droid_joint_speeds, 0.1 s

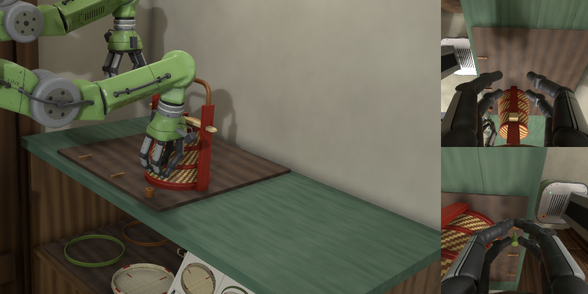R joints 2 -18 72 48 144 129 -50, 490 -165 889, -1 17 -98, -100 -8 0, 0, tips 18 -6 146, 18 5 146, -18 12 146, -18 -12 146. L joints -2 22 60 28 60 -142 -122, 617 163 1014, 0 -7 -100, 100 0 0, 40, tips 19 28 147, 18 -28 147, -18 -28 147, -18 28 147. Torso joints 753. Base. Camera -326 -1183 1405, 67 67 -33, 72 -68 8

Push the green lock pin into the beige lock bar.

[0.24, 0.41, 0.25, -0.45, -0.26, 0.50, -0.44, 1.00, 0.000, 0.000, 0.000, 0.000, 0.000, 0.000, 0.000, 0.000, 0.000, 0.000, 0.000, 0.000, 0.00, 0.00, 0.00, 0.00, 0.00, 0.00, 0.00, 0.68, 0.000, 0.000, 0.000, 0.000, 0.000, 0.000, 0.000, 0.000, 0.000, 0.000, 0.000, 0.000, 0.000, 0.000, 0.000, 0.00]
